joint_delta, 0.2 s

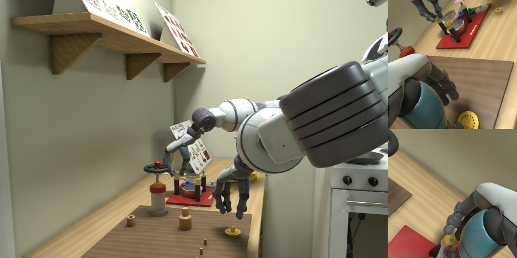R joints 83 36 -78 84 49 -56 42, 844 -121 114, -1 1 -100, 97 23 -1, 17, tips 20 38 152, 34 74 154, 9 76 155. L joints 80 62 -94 129 34 -51 51, 528 151 86, 0 1 -100, -85 53 0, 40, tips 21 -28 153, 34 -88 154, 9 -88 154. Torso joints 525. Base. Camera 282 1089 457, 37 -92 -12, -93 -37 -1

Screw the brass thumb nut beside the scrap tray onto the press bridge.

R495472504517383369734485t504510498i499496498m499490496 L501501501502500499500500t500500500i500501500m500500500 B500500500
